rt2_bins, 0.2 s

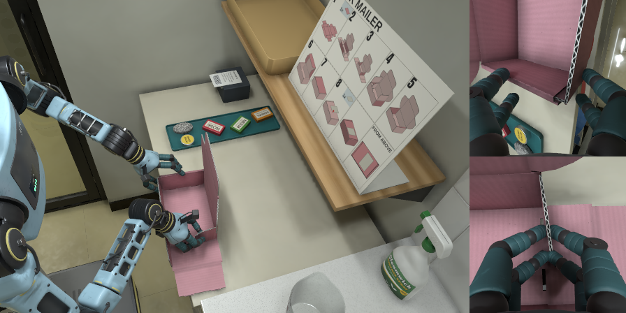R 461 -100 831, 56 -9 -82, -13 -99 2, 0, tips 19 -7 129, 19 7 130, -19 6 130, -19 -6 129. L 426 127 852, 58 -17 -80, -81 -1 -58, 85, tips 18 48 131, 19 -53 131, -19 -47 131, -19 46 131. Base. Camera 340 -638 1906, 24 58 -78, 95 -31 6

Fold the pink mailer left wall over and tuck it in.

0 128 128 128 128 128 128 255 128 128 128 128 128 128 128 128 128 128 128 128 128 128 129 129 129 129 97 128 127 129 128 133 127 128 128 128 128 128 128 128 128 128
